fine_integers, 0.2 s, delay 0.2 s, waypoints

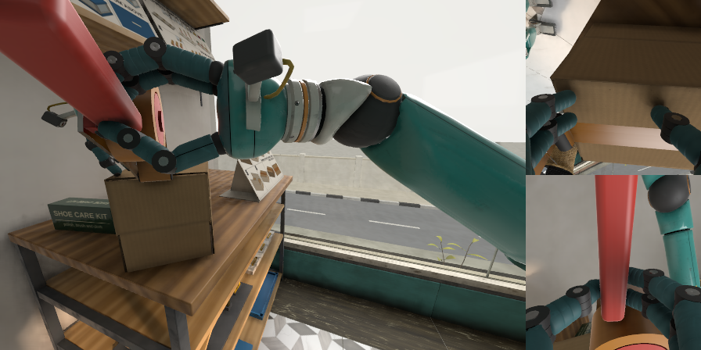R 389 70 300, 6 100 0, 28 -2 96, 15, tips 0 -17 145, 12 16 146, -12 15 146. L 618 173 218, -3 -35 -93, 100 6 -5, 70, tips 0 44 145, 12 -43 147, -12 -42 147. Base. Head -12 14. Camera 198 -20 283, 95 -20 -24, -21 -98 0
38885,6983,29957,-3638,-20866,-21017,1524,0,-1719,14472,1151,1567,14577,-1151,1464,14583,61793,17273,21786,19648,21164,-4152,6971,0,4421,14545,1152,-4274,14710,-1151,-4247,14658,0,0,0,-2086,2459

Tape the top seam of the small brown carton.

37938,6945,26072,-1609,-21572,-22415,66,0,842,13233,1152,-727,13512,-1151,-435,13783,61853,17313,20838,19650,21156,-4097,7051,0,4549,14567,1152,-4149,14784,-1152,-4267,14659,-15,11,-3,-2084,2463
